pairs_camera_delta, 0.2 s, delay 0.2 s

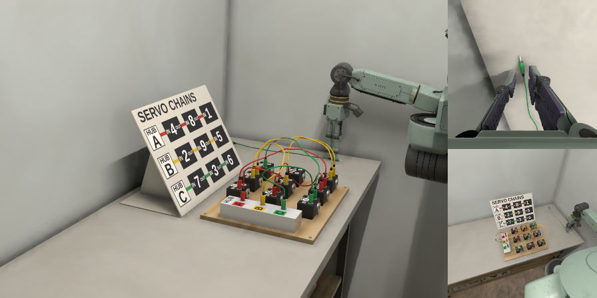R 381 -16 1889, -4 95 31, -58 23 -78, 23. Base. Camera 604, 3 -95 -30

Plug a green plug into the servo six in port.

position x=+0 y=+15 z=+6 rotation rx=-0.1 ry=-1.1 rz=-0.8
